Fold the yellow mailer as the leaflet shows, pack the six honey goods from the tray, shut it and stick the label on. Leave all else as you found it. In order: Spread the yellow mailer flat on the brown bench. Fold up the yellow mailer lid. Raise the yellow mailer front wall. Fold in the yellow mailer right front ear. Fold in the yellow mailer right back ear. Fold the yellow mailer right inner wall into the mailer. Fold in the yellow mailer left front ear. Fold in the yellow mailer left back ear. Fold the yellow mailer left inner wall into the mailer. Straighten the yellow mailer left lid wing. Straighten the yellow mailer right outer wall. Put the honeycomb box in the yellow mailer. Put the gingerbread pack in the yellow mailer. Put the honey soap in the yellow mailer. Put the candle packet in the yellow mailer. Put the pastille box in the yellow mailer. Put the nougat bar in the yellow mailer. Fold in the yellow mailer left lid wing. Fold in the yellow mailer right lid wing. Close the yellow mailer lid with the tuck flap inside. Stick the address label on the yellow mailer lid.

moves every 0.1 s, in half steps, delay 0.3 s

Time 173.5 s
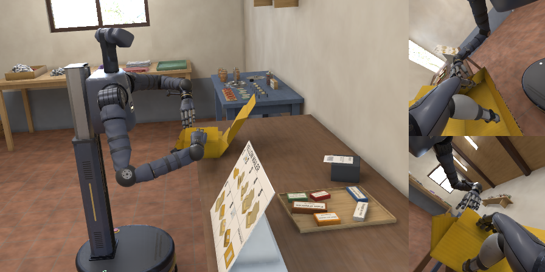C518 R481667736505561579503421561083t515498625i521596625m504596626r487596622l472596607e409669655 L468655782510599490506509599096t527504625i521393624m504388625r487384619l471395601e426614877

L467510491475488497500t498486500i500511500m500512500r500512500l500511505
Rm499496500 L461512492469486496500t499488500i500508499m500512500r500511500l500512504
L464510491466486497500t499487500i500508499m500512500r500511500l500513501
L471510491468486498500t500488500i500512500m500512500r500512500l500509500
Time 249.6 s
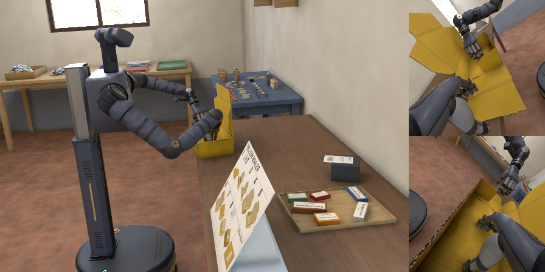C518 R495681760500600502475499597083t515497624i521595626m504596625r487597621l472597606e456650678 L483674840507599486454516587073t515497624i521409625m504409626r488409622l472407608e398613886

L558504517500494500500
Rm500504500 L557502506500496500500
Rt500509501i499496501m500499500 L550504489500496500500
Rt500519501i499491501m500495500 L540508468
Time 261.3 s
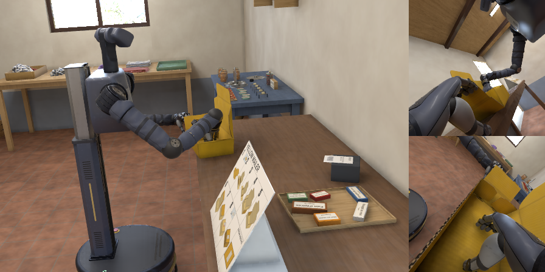C518 R495681761501600501475500597080t515499625i521595626m504594625r487597621l472597606e456650679 L462670828533543416484590540083t515503624i521405625m504403625r488404622l473406607e373661856

R500516496 L531476473505502503500i500498500e523494513
L534480472504502502500
L532482471504502502500i500498500
L533484469504502502500i500498500
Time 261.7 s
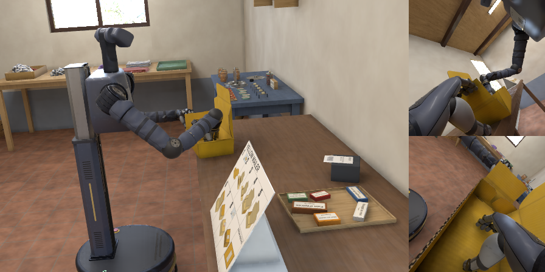C518 R495681761501600501475500597080t515499625i521595626m504594625r487597621l472597606e456650679 L468664823530547417484588544083t515503624i521405625m504403625r488404622l473406607e377660858

L533486469504502502500
L532490467
L529492467502500501500
L521494479502500501500
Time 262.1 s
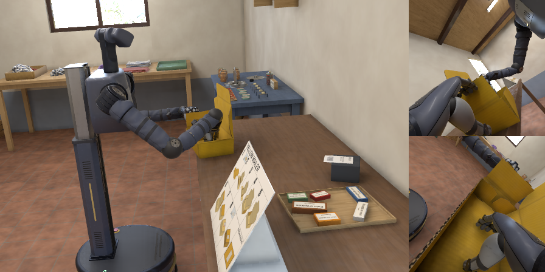C518 R495681761501600501475500597080t515499625i521595626m504594625r487597621l472597606e456650679 L475661816528549418483587546084t515503624i521403625m504404625r488404622l473406607e384661859

hold
hold
Li500501500
L501502498502500501500
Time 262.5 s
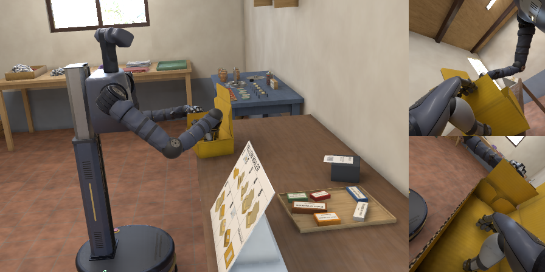C518 R495681761501600500475500597080t515499625i521595626m504594625r487597621l472597606e456650679 L479659812527550418483587547084t515503624i521403625m504404625r488404622l473406607e388662858

L503502488506500501500
L504500478510502503500
L503500470509502504500
L502500472509502504500e503490512
L501500474512502503500
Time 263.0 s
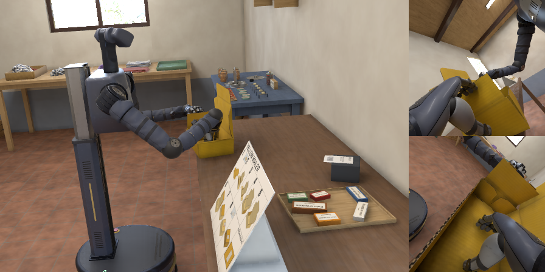C518 R495681761501600500475500597080t515499625i521595626m504594625r487597621l472597606e456650679 L479659810527552419483585550084t515503624i521404625m504404625r488404622l473406607e388661859

L501500474513502504500
L500506473513502504500
L497510474513502504500
L498512477515502505500
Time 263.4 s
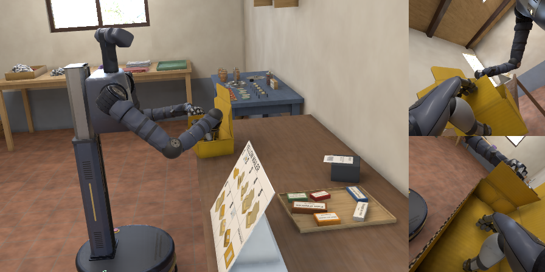C518 R495681761501600501475500597080t515499625i521595626m504594625r487597621l472597606e456650679 L479659804524560424481580557083t515503624i521405626m504404625r488404622l473406607e389659861

L499512479516502503500m501501501
L498514481516502503500
L497516483515502505500
L496516485515502505500
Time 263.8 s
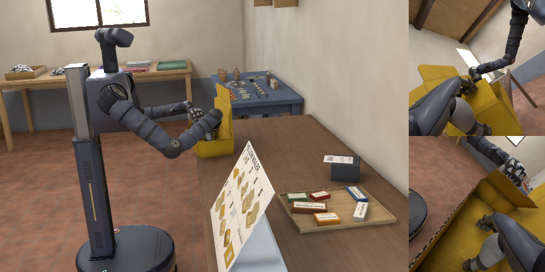C518 R495681761501600501475500597080t515499625i521595626m504594625r487597621l472597606e456650679 L478661800521568430480574565084t515503624i521404625m503403625r488404622l473406607e390657863

L496516489515502505500m501501500
L497516492515504505500
L497518492513504504500m501502500
L496518494513502504500
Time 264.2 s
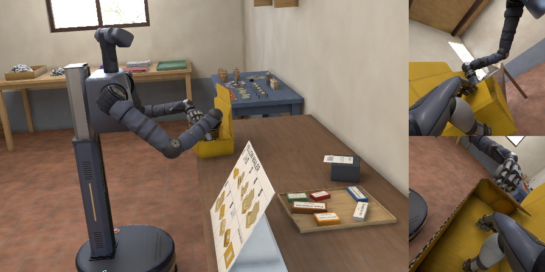C518 R495681761501600501475500597080t515499625i521595626m504594625r487597621l472597606e456650679 L477665797518576437478565573084t515503624i521404625m504403625r488404622l473406607e392654866

L497516496513502504500
L498510499510502503500
hold
Lm501502500
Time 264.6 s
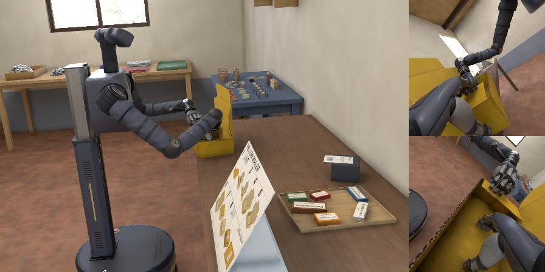C518 R495681761501600500475500597080t515499625i521595626m504594625r487597621l472597606e456650679 L476668796514582445478557579084t515503624i521404625m504403625r488404622l473406607e393652867

Li500501500
L503502499502500501500t500495500m500501500r500503500l499505502
L504506497508500502500t500487500i500501500m499500500r500511500l499511502
L502508496514500503500t500487500i500500501l499507501
L502510496518500504500t500492500i500501500m499501500r500505500l500502500
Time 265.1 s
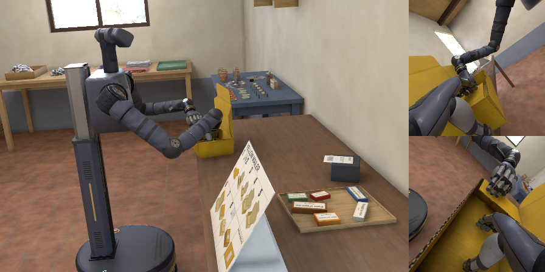C518 R495681761501600501475500597080t515499625i521595626m504594625r487597621l472597606e456650679 L475669796513584447478554581084t515503624i521404625m505403625r488404622l473406607e394652868

L504510497517500506500i500505500m500503500r500501500l500492499
L502510496517502506500i500505500
L502510496517500506500t500496500i500507500m500505500l500499500e520484510
L502510496517500506500t500495500i500507500m500505500l500503501
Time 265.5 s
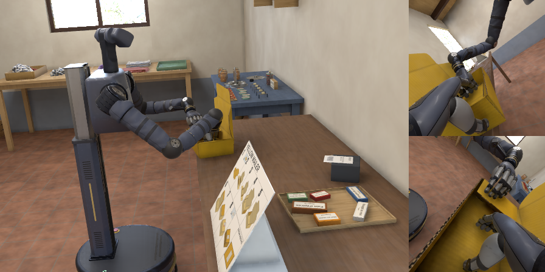C518 R495681761501600500475500597080t515499625i521595626m504594625r487597621l472597606e456650679 L475671796512589456477545586071t515490624i521404626m504404625r487411622l472414609e397649870

L502510496516500503500l500504501
L503508499510500503500t500496500i500506500m500505500l500504500
Lt500496500i500506500m500504500l500504500
Lt500496499i500506500m500504500l500503500
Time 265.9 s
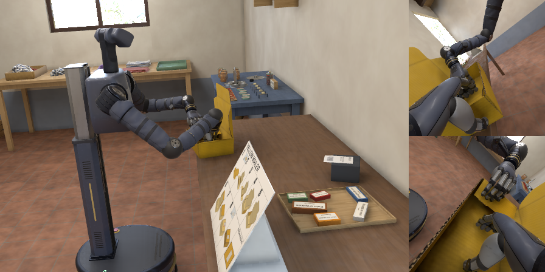C518 R495681761501600501475500597080t515499625i521595626m504594625r487597621l472597606e456650679 L475672795508594467476534591062t515486624i521410625m504409625r487411622l473411609e401647871

Lt500496499i500506500m500504500l500502500
Li500506500m500504500l500502500
Lt500497500m500504500l500502500
L502502501504500500500t500496500i500506500m500504500l500502500
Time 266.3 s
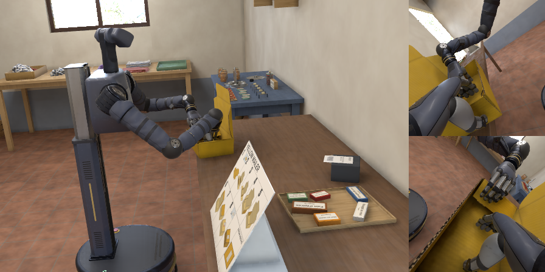C518 R495681761501600501475500597080t515500625i521595626m504594625r487597621l472597606e456650679 L475673795507595470475531592055t516483624i521413625m504412625r487411622l473416609e401647871

L501504503512500503500
L501506503517500506500t500496500
L501506503518500504500t500496500i500505500m500504500l500502500
L501506503518500504500i500505500
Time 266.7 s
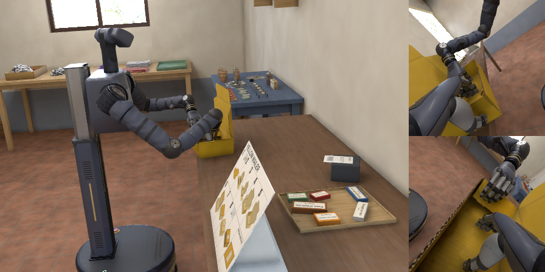C518 R495681761501600500475500597080t515499625i521595626m504594625r487597621l472597606e456650679 L475673795507596472475529593052t515482624i521415625m504414625r487411622l473418609e402646871

L500508504520500505500t500497500i500505500m500504500l500502500
L500508504515500505500i500506500m500504500l499502500
L501504503t500498500m500504500l499502500
L502502501502500501500t500497500i500505500l500503500
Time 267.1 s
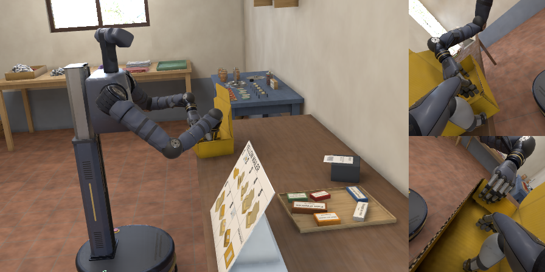C518 R495681761501600501475500597080t515499625i521595626m504594625r487597621l472597606e456650679 L475674797503599487474513596044t516477624i521418625m504417625r487411622l473420609e407644871

Li500505500m500503500
Lt500497499m500504499l500503500
Li500505499
Lt500498499i500505499m500504499l500502500
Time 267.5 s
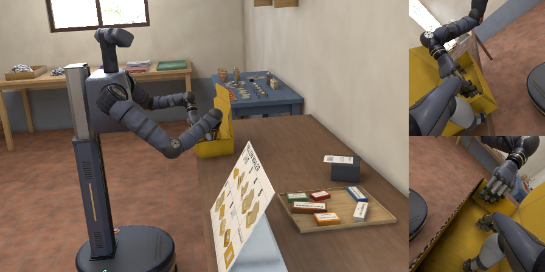C518 R495681761501600501475500597080t515500625i521595626m504594625r487597621l472597606e456650679 L475675797502600490474510596039t516475624i521421625m504420625r487411622l472423609e408644871

Lm500503500
hold
hold
L501502507504500502500t500498500
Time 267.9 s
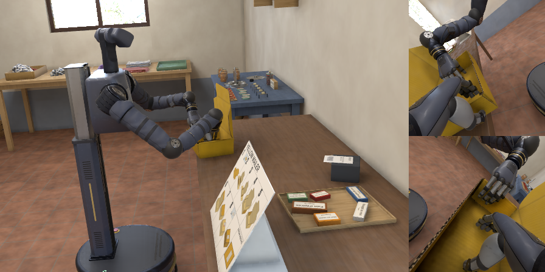C518 R495681761501600501475500597080t515500625i521595626m504594625r487597621l472597606e456650679 L475675797502600491474510596036t516473623i521423625m504422625r487411622l473426609e408644871

L499504511508500502500
L499504511
L500502509504500502500i500504500m500503499l500501500
hold
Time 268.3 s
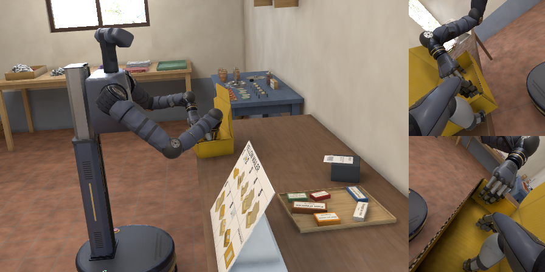C518 R495681761501600501475500597080t515500625i521595626m504594625r487597621l472597606e456650679 L474675798501600492474508596034t516472623i521423625m504422625r487411622l473426609e408644871

Lt500498500i500505500
Lt500497500i500506500m500503500r500501500l500501500
Lt500496499i500506499m500504500
Lt500495499i500507499m500504500l500502500
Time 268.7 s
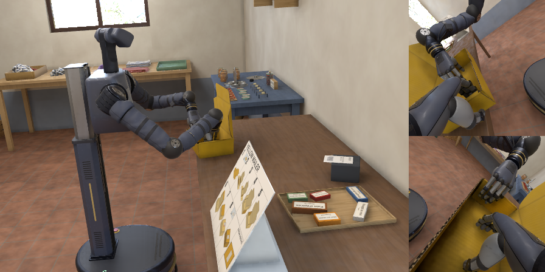C518 R495681761501600501475500597080t515500625i521595626m504594625r487597621l472597606e456650679 L474675799501600495474505596033t516471623i521424625m504423625r487411622l473427609e408643871

Lt500494499i500508499m500505500r500501500l500502500
Lt500494499i500508499m500504499r500502500
Lt500494498i500508499m500505499l500502500
Lt500493498i500508499m500505499r500502500l500503500
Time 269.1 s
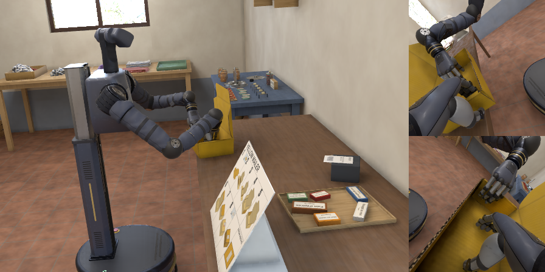C518 R495681761501600500475500597080t515500625i521595626m504594625r487597621l472597606e456650679 L474676799501600495474505596025t516466622i521427625m504426625r487412622l473428609e408643871

Lt500492497i500509498r500502500
L502500501498500499500t501491497i500509498m500504499r500502500l500502500
L501498503492500498500t501489497i500510498m501505499r500502500
L500496504488500497500t501488496r500503500
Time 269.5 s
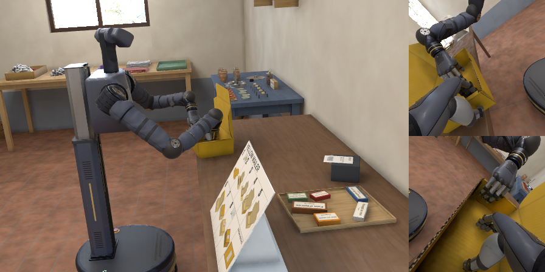C518 R495681761501600501475500597080t515500625i521595626m504594625r487597621l472597606e456650679 L474676799501600495474505596019t516463622i521430625m504429625r487414622l473431609e408643871

L501496503487500496500t501487495i499511497l500501500
L503496504490500497500t501486495i499513497m500507498r500503500l500502500
L504496502494500499500t501485494r500503499
L502496501t502484494i500514497m500507498r500504499
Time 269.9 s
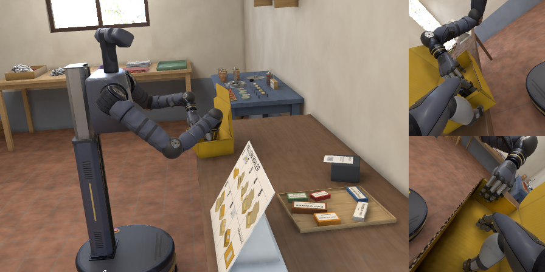C518 R495681761500600500475500597080t515499625i521595626m504594625r487597621l472597606e456650679 L474675799503599488474513596017t516462622i521431625m504430625r488417622l473432609e405643872

Lt502482493i500514496m500507498r500504500
Lt502481492i500515496m500508498r500503500
Lt502480491i499516495r500503500
Lt503478490m500508497r500504500
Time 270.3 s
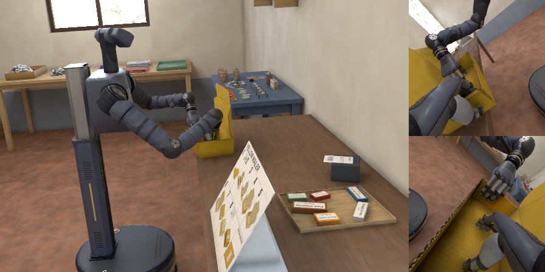C518 R495681761501600500475500597080t515500625i521595626m504594625r487597621l472597606e456650679 L474675799503599485475515595016t516462622i521432626m504431625r488421621l473432609e404643872

hold
Lt503476489i500517495m500509497r500504500l500502500
hold
Lt503474487i500518494r500504499l500502499
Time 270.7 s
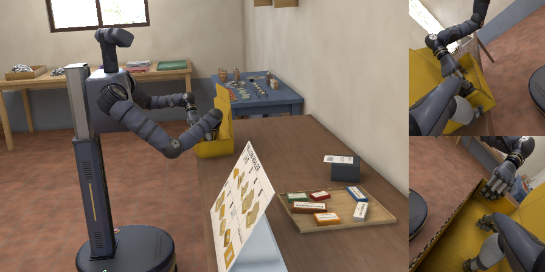C518 R495681761501600500475500597080t515499625i521595626m504594625r487597621l472597606e456650679 L474675800503599485475515596015t516462622i520433625m504432625r488426621l473433609e404643872

hold
Lt504472486i499518494m501509497r500504500l501502500
hold
Lt504471484i499518493r500503500
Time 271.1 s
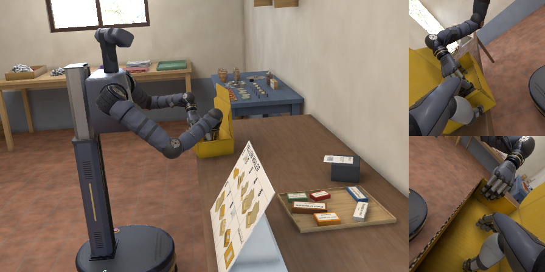C518 R495681761501600501475500597080t515499625i521595626m504594625r487597621l472597606e456650679 L474675800503599485475515596012t516461622i521435625m504434625r488430621l473434609e404643873

Lt504470483i499518493m500508497r500504499l500502500
Lt504469483i499518493l500503499
Li499516494m500506498r500503500l499502499
Lt504470483i499517494r500502500
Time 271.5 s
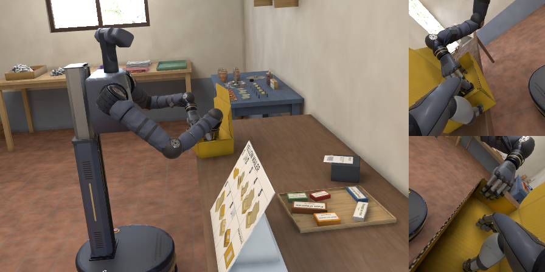C518 R495681761501600501475499597081t515499625i521595626m504593624r487597621l472597606e456650679 L474675800503599485475515596003t517457621i521439624m505438624r488434621l474435609e404643873

Li500518493m500507498r500502500l500501500
R499500502497504501500 L504498497t503477488i500514495m500505499
R501474507497510501500 L504500497t502483493i500510497m500503500r500501500l501501500
R502454514500514500500t500499500i500501500 Lt501488495i499508498m500502500r500500501
R503444521500518500500 Lt500491497i500507498m500501500
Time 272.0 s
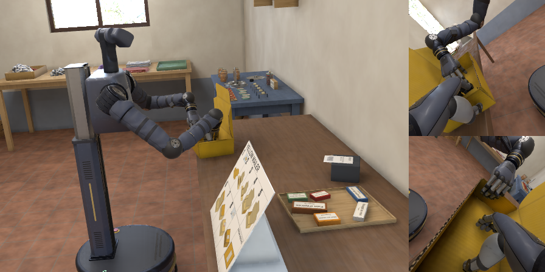C518 R495681761500600501476500597081t514498625i521595626m504593624r487597621l472597606e456650678 L474675800503599485475515596003t517457621i521439624m504438624r488436620l473436609e404643873

R501448530502518501500 Lt500493497i500506498l500499500
R500450536503518499500 Lt500495498i500505498m500501499r500501500
R501456538503520499500 Lt500494498i499506499
R499460544504520500500 Lm500501500l499500500
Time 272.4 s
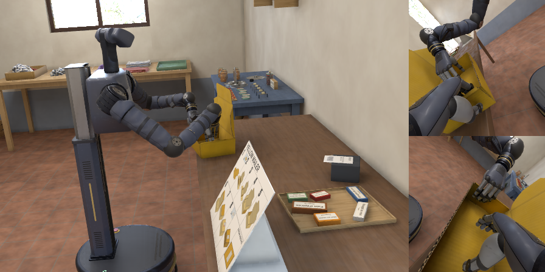C518 R496672764500600500487500599083t514498624i521596626m504596625r487597621l472597606e459648681 L474675800503599485475516595005t516458622i521438625m504437625r488436621l473436609e404643873

R497468547504518500500 Lt500494498i500505499
R495474551503516499500 Lt500495498
R492482554503516499500
R491488556502516501500
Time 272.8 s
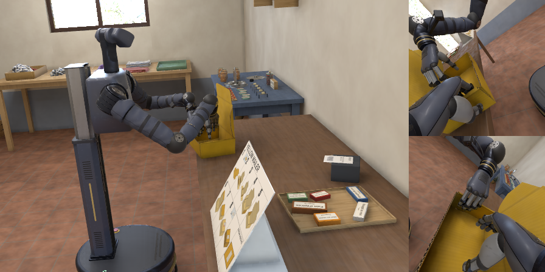C518 R496663773500600503501497600083t514497624i521596626m504596625r487597621l472597606e461646686 L474675800503599485474515595006t516458622i521438626m504437625r488437621l473435609e404643873

R489498555502514501500
R489508555503510499500
R490512539 Lt500495499
hold
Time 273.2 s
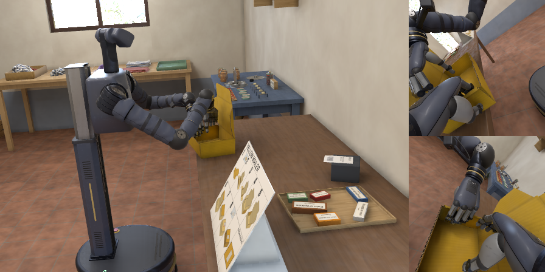C518 R494659785500600504513496599083t514497624i521596626m504596625r487597621l472597606e462645695 L474675800503599485474515595006t516458622i521438625m504437625r488437621l473435609e404643873

hold
R501500498500500500500
hold
hold
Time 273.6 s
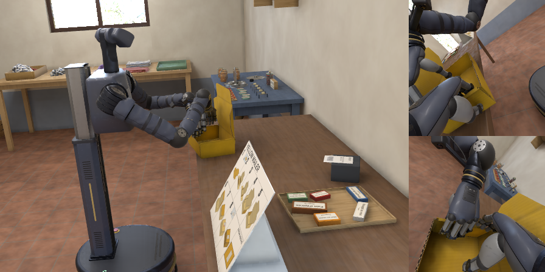C518 R493661792501600505516495599083t514497624i521596626m504596625r487597621l472597606e461645699 L474675800503599485474515595006t516458623i521438625m504437625r488437621l473435609e404643873

hold
L498500499
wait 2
R501502498
R501506498
R503510499
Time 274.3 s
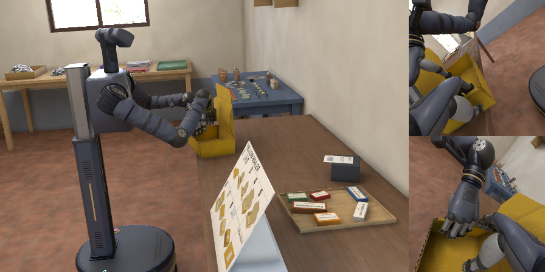C518 R493661792501600505516495599083t514497624i521596626m504596625r487597621l472597606e461645699 L474675800503599485474515595006t516458623i521438625m504437625r488437621l473435609e404643873

R501512498
R500510500
R500512500
Rm500502500
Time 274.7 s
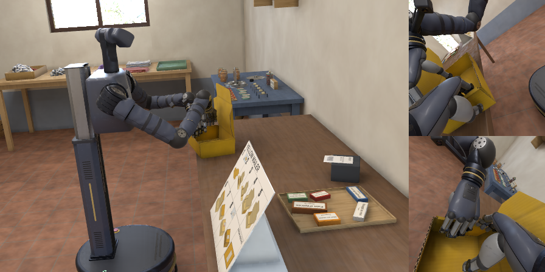C518 R493662791501600505516495599083t514497624i521596626m504595625r487597621l472597606e461646698 L474675800503599485474515595006t516458623i521438625m504437625r488437621l473435609e404643873

hold
Ri500499500m500503500
Ri499498500 Lt501494498
R500506500m500504500
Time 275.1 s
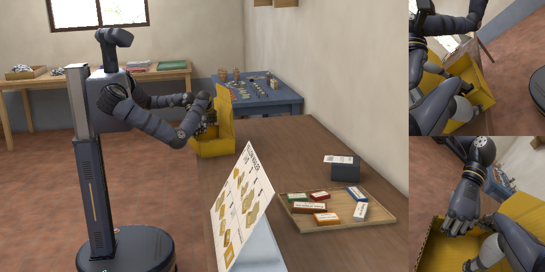C518 R493663792501600506516494598083t514497624i521597625m504594625r487597621l472597606e461647698 L474675800503599485474515595006t516458623i521438625m504437625r488437621l473435609e404643873

R500496500
R500484500i500498500m501505500
R500484491
R502492479497498501500i501500500m500500501
R508500457497494501500i500501500m500498500
R512504444498492499500
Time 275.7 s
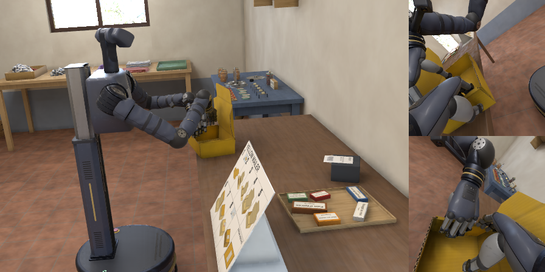C518 R493661791501600505516495599084t514497624i521595625m504599625r487597621l472597606e461645698 L474675800503599485474516595006t517458623i521438625m504437625r488437621l473435609e404643873

R509508440497492501500m500498500
R505510440497494501500
R503516444497494501500
R499524446496492500500
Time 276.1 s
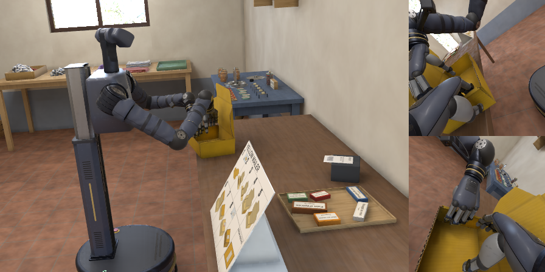C518 R495662780500600503511497599084t514497624i521596625m504596625r487597621l472597606e461646690 L474675800503599485474515595006t517458623i521438625m504437625r488437621l473435609e404643873

R498532450496490500500
R497536452497492501500
R495538455497494501500
R492542461497494501500
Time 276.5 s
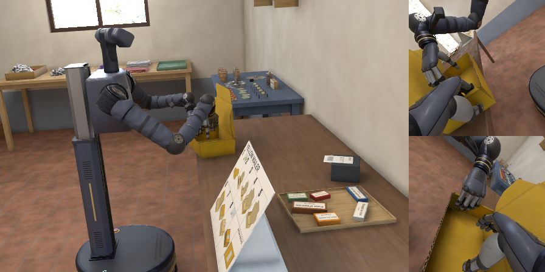C518 R495668767500600501505499600083t514497624i521596625m504596625r487597621l472597606e459648681 L474675800503599485474515595006t517458623i521438625m504437625r488437621l473435609e404643873

R490546466498492499500
R489548472500494500500
R493538483
R498526495
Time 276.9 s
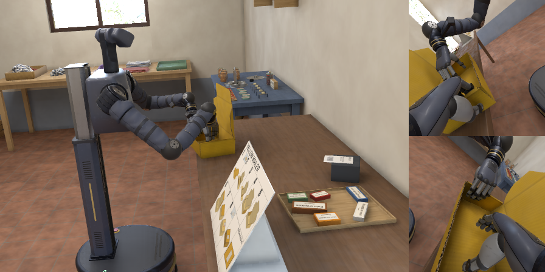C518 R494676760500600500500500600083t514497624i521596625m504596625r487597621l472597606e454651674 L474675800503599485474515595006t517458623i521438625m504437625r488437621l473435609e404643873

R501518498
R500514500
hold
hold
